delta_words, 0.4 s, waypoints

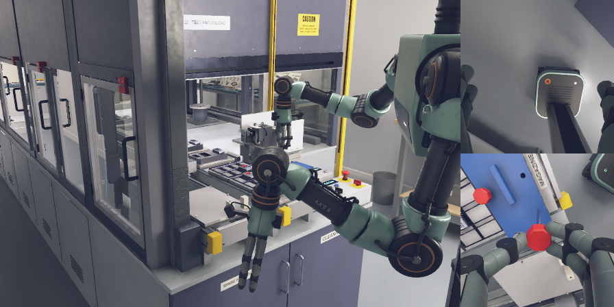R 205 416 1513, 0 100 0, 27 0 -96, 17, tips 0 -17 145, 12 17 146, -12 16 146. L 54 488 772, -13 99 3, 25 0 97, 126, tips 0 75 145, 12 -74 147, -12 -74 147. Base. Camera 798, 0 29 96, 100 0 0

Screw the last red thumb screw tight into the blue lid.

R right 52 down 4 away 42 tipaway 0 close 15t500509496i500491497m500492497 L right 0 tipaway 0 B500500500
